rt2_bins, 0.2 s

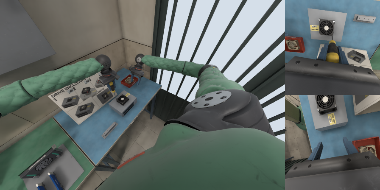R 679 -401 164, -11 41 -91, 96 28 1, 66. L 654 -183 254, 0 -1 -100, -16 99 -1, 29. Base. Head -38 50. Camera 124 -54 768, 50 -39 -77, -62 -79 0

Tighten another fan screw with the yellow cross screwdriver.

0 128 128 128 128 128 128 102 129 127 128 129 128 99 255 128 128 128 128 128
